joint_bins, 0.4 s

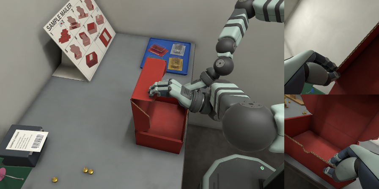R joints 64 46 83 119 25 48 -43, 442 -60 823, 1 42 -91, 100 -2 0, 0, tips 12 33 104, 17 42 105, 2 43 105, -11 43 102. L joints 90 15 60 107 64 110 3, 566 57 997, 90 -2 -43, -43 0 -90, 0, tips 14 -34 104, 19 -46 106, 5 -47 106, -10 -46 101. Torso joints 749. Base. Camera 507 538 1504, 13 -67 -73, -98 -21 2

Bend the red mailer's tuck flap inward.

128 128 128 128 128 128 128 0 128 128 128 128 128 128 128 128 128 128 128 128 126 126 126 126 127 130 130 0 125 149 139 130 113 135 129 117 134 129 127 128 128 128 128 128
